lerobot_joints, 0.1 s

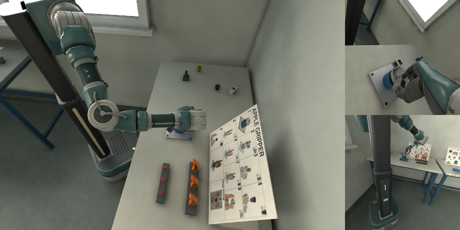R joints -17 60 20 74 104 -89 -109, 338 -492 910, 12 7 -99, 18 98 9, 16, tips 15 26 124, 15 67 126, 6 45 62, -10 43 56, -22 42 51. Torso joints 815. Base. Camera 26 -913 1653, 31 53 -79, 86 -52 -1
{"j1.pos": -17.1, "j2.pos": 59.5, "j3.pos": 19.7, "j4.pos": 73.9, "j5.pos": 104.0, "j6.pos": -88.6, "j7.pos": -108.8, "grip.pos": 16, "thumb_x.pos": 15.0, "thumb_y.pos": 25.6, "thumb_z.pos": 124.1, "index_x.pos": 15.2, "index_y.pos": 67.4, "index_z.pos": 125.6, "middle_x.pos": 6.3, "middle_y.pos": 45.2, "middle_z.pos": 62.2, "ring_x.pos": -9.9, "ring_y.pos": 42.7, "ring_z.pos": 55.5, "little_x.pos": -21.9, "little_y.pos": 41.5, "little_z.pos": 50.8, "t1.pos": 814.5, "forward.pos": 0.0, "left.pos": 0.0, "turn_left.pos": 0.0}

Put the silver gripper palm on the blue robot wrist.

{"j1.pos": -17.4, "j2.pos": 60.1, "j3.pos": 20.2, "j4.pos": 74.9, "j5.pos": 104.2, "j6.pos": -89.1, "j7.pos": -107.4, "grip.pos": 20, "thumb_x.pos": 15.0, "thumb_y.pos": 21.6, "thumb_z.pos": 124.1, "index_x.pos": 15.2, "index_y.pos": 72.0, "index_z.pos": 125.6, "middle_x.pos": 6.3, "middle_y.pos": 44.7, "middle_z.pos": 63.2, "ring_x.pos": -10.2, "ring_y.pos": 42.1, "ring_z.pos": 56.0, "little_x.pos": -21.2, "little_y.pos": 40.6, "little_z.pos": 51.6, "t1.pos": 814.5, "forward.pos": -0.1, "left.pos": 0.1, "turn_left.pos": 0.0}
